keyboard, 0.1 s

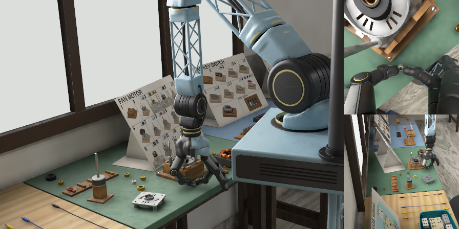R 35 713 1566, 0 100 0, 100 0 -3, 8, tips 0 -18 158, 30 106 171, 0 13 160, -30 101 173. Base. Camera 1524, -2 29 96, 100 6 0

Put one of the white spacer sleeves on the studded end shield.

> r3 x8
